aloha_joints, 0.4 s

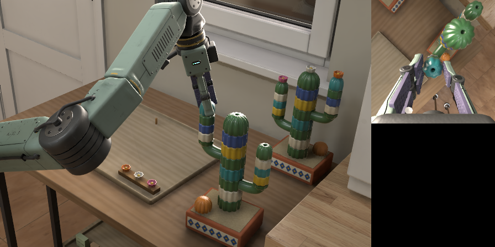R joints 89 110 -62 92 -81 107 -126, 625 -339 310, 18 -19 -96, -72 -69 0, 34. Torso joints 583. Base. Camera -208 -955 860, 67 54 -50, 64 -77 3
[1.555, 1.916, -1.080, 1.603, -1.410, 1.871, -2.194, 0.28, 0.583, 0.000, 0.000, 0.000]

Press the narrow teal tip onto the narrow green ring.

[1.556, 1.916, -1.083, 1.597, -1.412, 1.873, -2.201, 0.20, 0.583, 0.000, 0.000, 0.000]
